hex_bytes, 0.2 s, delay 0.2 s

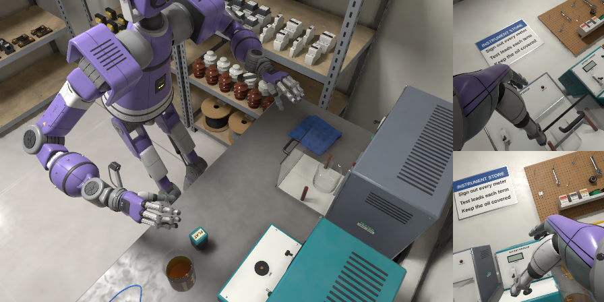R -141 776 413, 95 29 9, 25 -61 -75, 96, tips 15 -12 123, 21 106 124, 4 106 125, -13 107 122. L 205 786 805, 47 56 -68, -24 82 52, 96, tips 15 12 123, 21 -106 124, 4 -106 125, -13 -107 122. Camera 1845, 0 79 61, 100 0 0

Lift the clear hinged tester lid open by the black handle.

7C77E97B27F08008B0000800800800800800800800800800800800800800800800800800800000800800800800800800800800800800800800
